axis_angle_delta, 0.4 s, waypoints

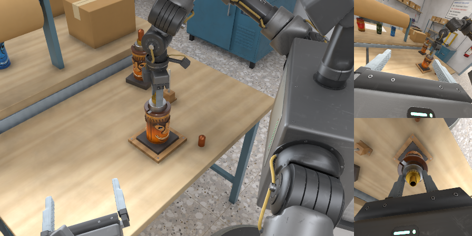R 490 -121 203, 0 0 -100, -55 83 0, 46. L 455 364 348, 56 -83 -7, -82 -56 10, 110. Base. Camera 205 648 860, 20 -71 -67, -95 -30 4

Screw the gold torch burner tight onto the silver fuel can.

right position: 0.0 -0.1 0.1; rotation: 0.00 0.00 1.00 17.1; gripper: 4.6
left position: -0.1 0.0 0.0
base: 0.0 0.0 0.0
